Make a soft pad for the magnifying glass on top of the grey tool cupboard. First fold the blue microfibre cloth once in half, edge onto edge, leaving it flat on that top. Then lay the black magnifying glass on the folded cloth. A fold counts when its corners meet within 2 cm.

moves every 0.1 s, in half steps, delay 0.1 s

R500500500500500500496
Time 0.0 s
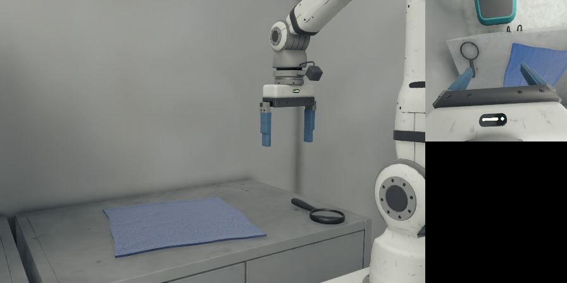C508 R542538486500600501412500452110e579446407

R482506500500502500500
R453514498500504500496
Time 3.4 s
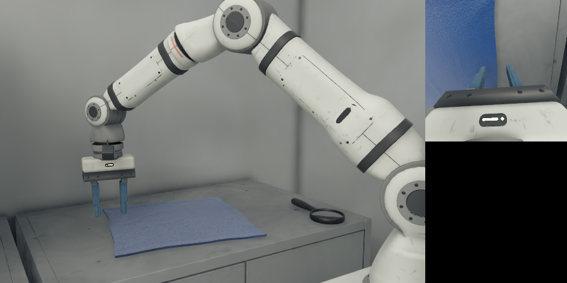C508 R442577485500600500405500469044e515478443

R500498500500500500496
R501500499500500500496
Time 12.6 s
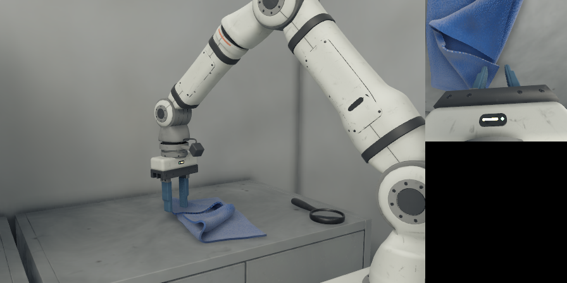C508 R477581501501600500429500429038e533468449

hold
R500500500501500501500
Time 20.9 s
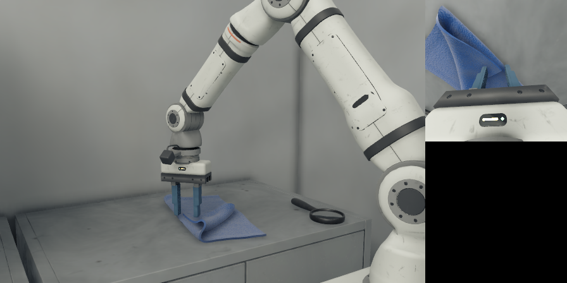C508 R484582497500600500406500535039e536465447

hold
hold
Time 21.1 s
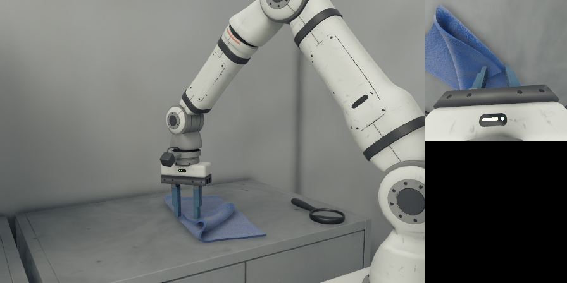C508 R484583497500600500406500534039e536465447

R504500498500500500496
R508500497
R512500495500500500496
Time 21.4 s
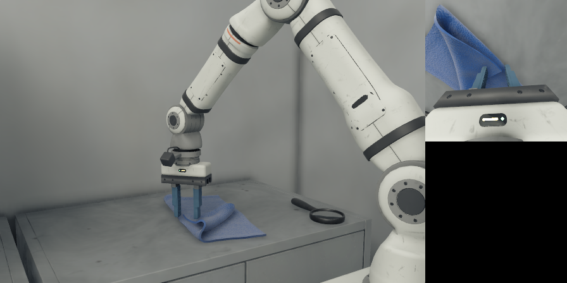C508 R485583497500600500406500534039e536465447

R514500496500500500496
R514500496
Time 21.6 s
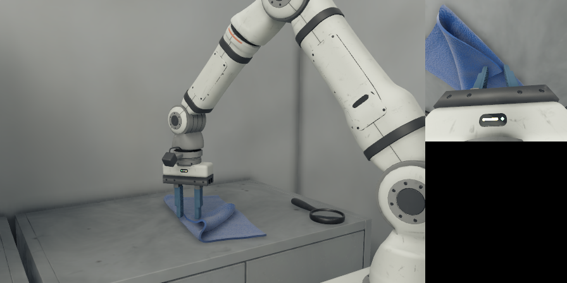C508 R486583496500600500406500534034e537464447

R512500495500500500496
hold
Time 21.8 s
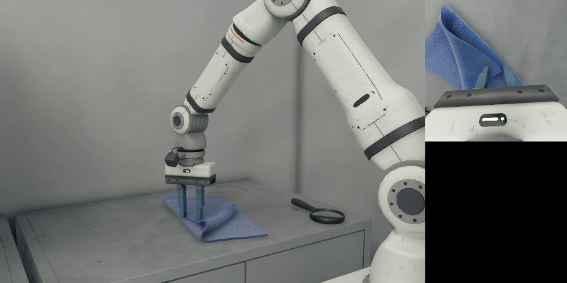C508 R487583496500600500406500534030e538464446

R503500500500500500496
R500500500
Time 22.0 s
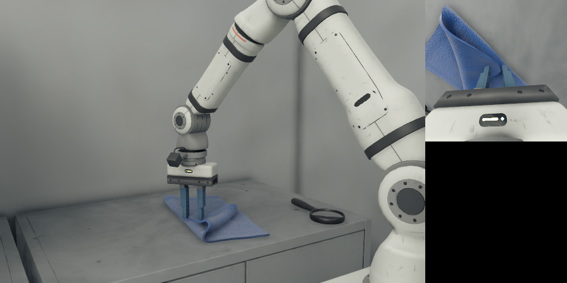C508 R488583496500600500406500534026e538463446

R500500500500500500496
hold
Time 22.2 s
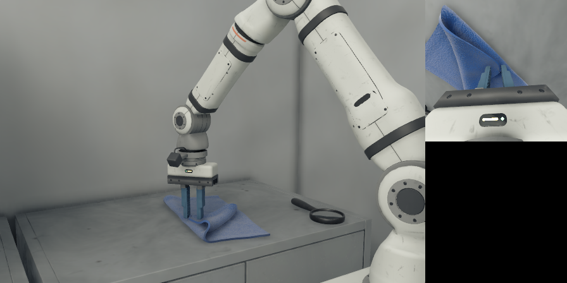C508 R488583496500600500406500534022e538463446

R500500500500500500496
hold
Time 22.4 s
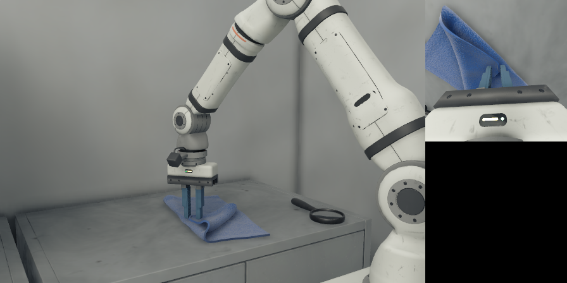C508 R488583496500600500406500534018e538463446

R500500500500500500496
hold
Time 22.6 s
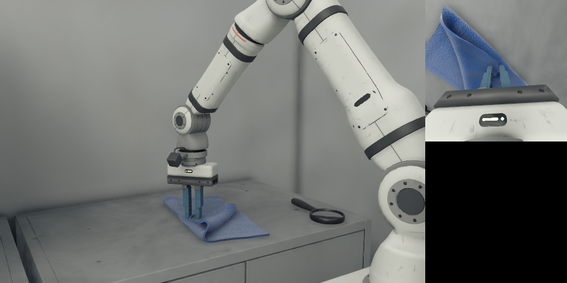C508 R488583496500600500406500534015e538463446

R500500500500500500497
hold
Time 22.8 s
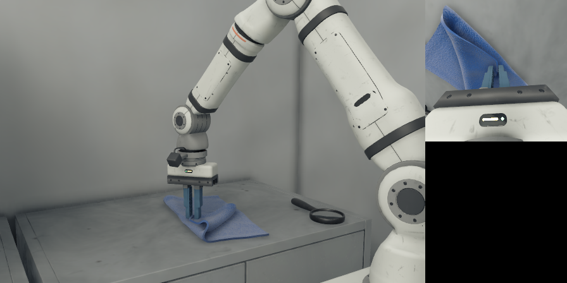C508 R488583496500600500406500534011e538463446

R500498500500500500497
hold
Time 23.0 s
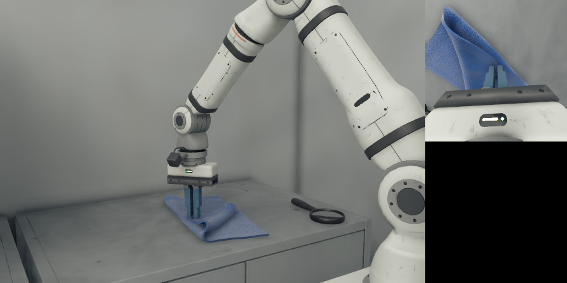C508 R488583496500600500406500534006e538463446

R500500500
hold
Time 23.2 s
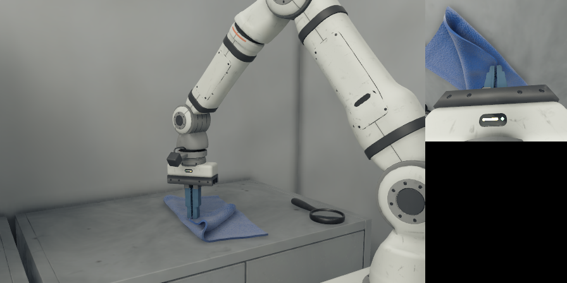C508 R488583496500600500406500534003e538463446

R500500500
R500490500500500500505
R501480499
R511464494502498504500
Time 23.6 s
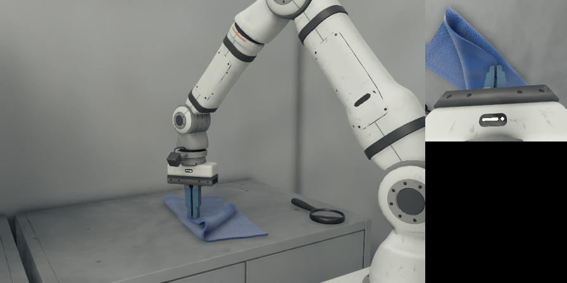C508 R488583496500600500406500534003e538463446

R522450488503496506500
R536438478503496508500
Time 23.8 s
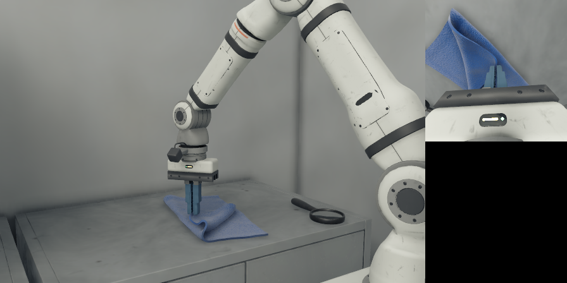C508 R489579495499600500406499534003e540461444

R545436474503496508500
R556446467505496507500
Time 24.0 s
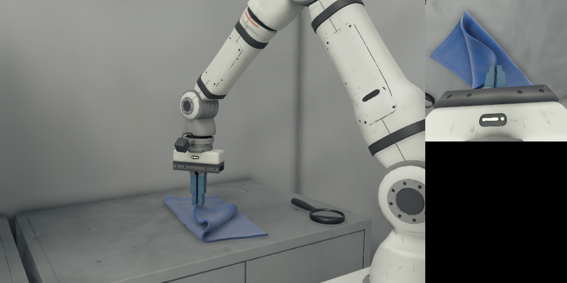C508 R492573493496600502406496533003e546457440

R565460461505496507500
R570484458505496507500
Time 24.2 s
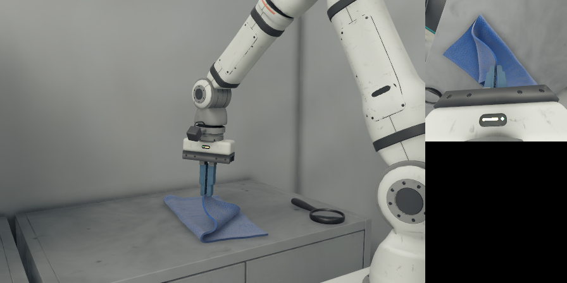C508 R498567490493600503405493531003e553453434

R573504458503496508500
R567528461503496508500
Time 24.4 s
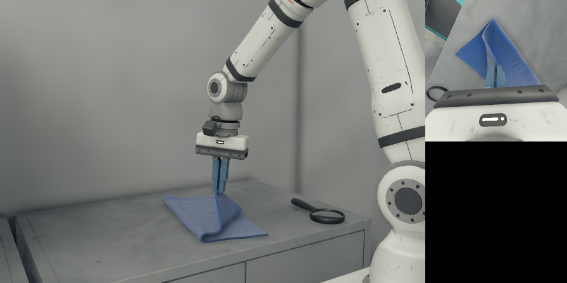C508 R505565486491599505405489530003e560450428

R563542463505496507500
R558552466505496507500
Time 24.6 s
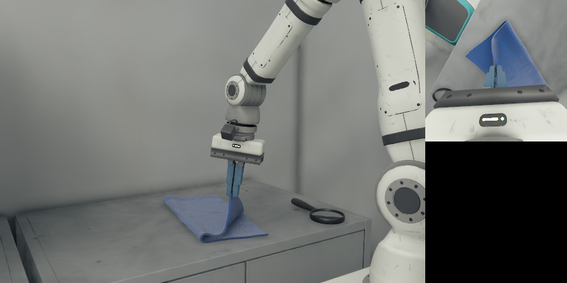C508 R512567481487599506405486528003e565448424

R551554470505496507500
R540548477503496506500
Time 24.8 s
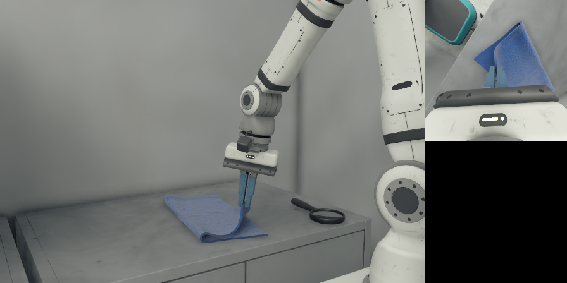C508 R518572478485598508405483526003e567448422

R529536483
R517520491
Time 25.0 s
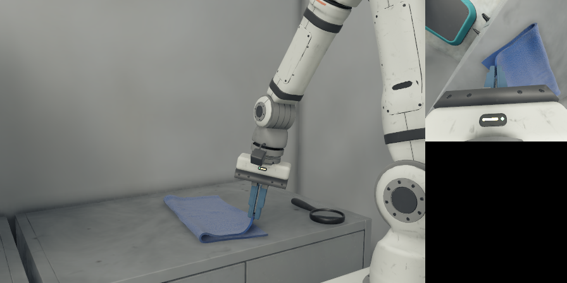C508 R523578475482598509405481525003e567448423

hold
hold
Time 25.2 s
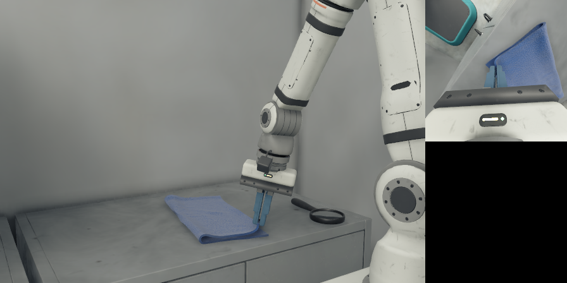C508 R525580474482598509405480525003e567448423

hold
hold
R500500500501500501540
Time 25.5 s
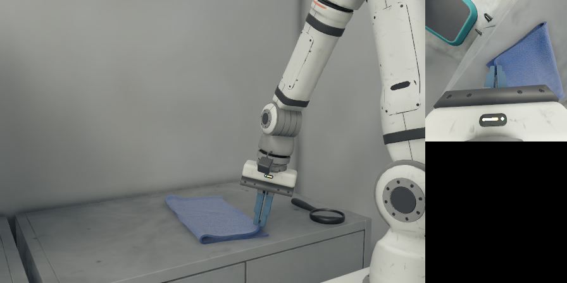C508 R525580474482598509405481525003e567448424

R500500500501500501540
R500500500500500500540
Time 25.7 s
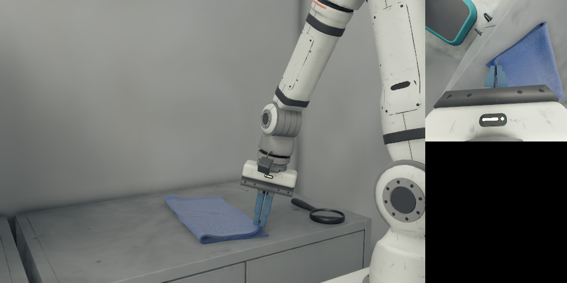C508 R525580474482598510405480525003e567448423

R500500500500500500540
R500500500500500500539
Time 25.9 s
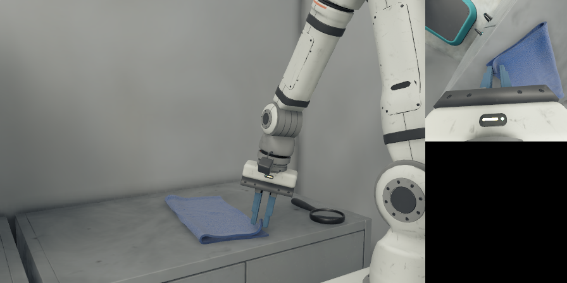C508 R525580474482598509405480525019e567448423

hold
hold
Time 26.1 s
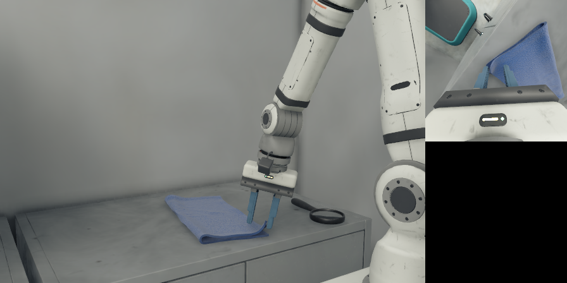C508 R525580474482598510405480525037e567448423

hold
hold
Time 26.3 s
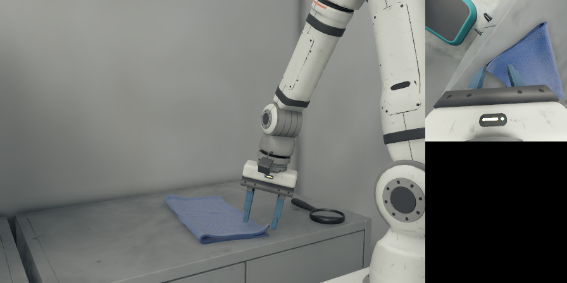C508 R525580474482598510405480525054e567448423

hold
R503484497499494499500
R508458494498484496500
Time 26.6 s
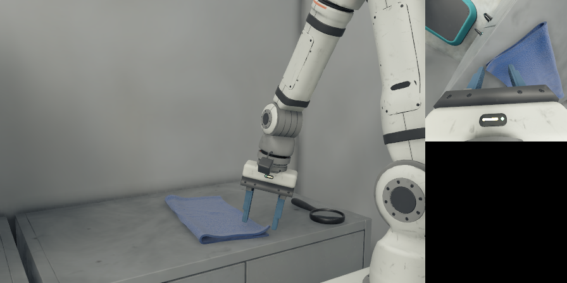C508 R525580474482598510405480525054e567448423

R522442506498478493500
R540442536500476492500
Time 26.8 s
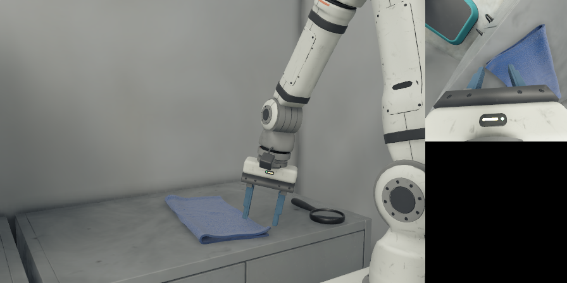C508 R525577474483598508404481520054e569447420

R553458564500476492500
R561476579497476492500
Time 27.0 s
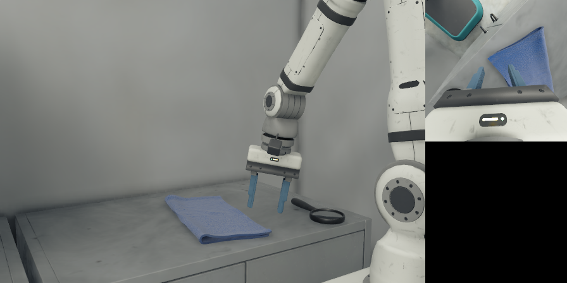C508 R529570476485599507402484512054e572446417

R564492584498474490500
R564504587500474492500
